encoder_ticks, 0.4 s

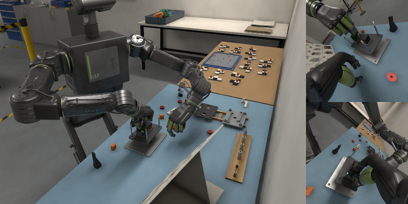R joints 87 32 -93 100 121 -58 -54, 387 1 108, -6 8 -100, -36 93 9, 0, tips 15 40 123, 24 50 125, 7 52 125, -10 43 56, -22 41 51. L joints 58 41 -57 91 96 -79 -55, 465 137 58, 0 0 -100, 10 100 0, 30, tips 14 -24 125, 24 -69 125, 6 -69 125, -10 -40 66, -21 -39 59. Torso joints 375. Base. Camera 1047 -435 673, -69 53 -50, 61 79 -2
3038,2408,986,3180,3423,1389,1431,0,15,40,123,24,50,125,7,52,125,-10,43,56,-22,41,51,2706,2517,1404,3088,3145,1154,1422,30,14,-24,125,24,-69,125,6,-69,125,-10,-40,66,-21,-39,59,375,0,0,2048

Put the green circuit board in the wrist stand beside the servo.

3036,2407,984,3180,3416,1392,1431,0,24,79,99,16,26,111,4,35,114,-10,42,56,-21,41,51,2706,2516,1404,3087,3145,1154,1421,30,15,-24,125,24,-69,125,6,-70,126,-10,-40,66,-21,-39,59,375,0,0,2048
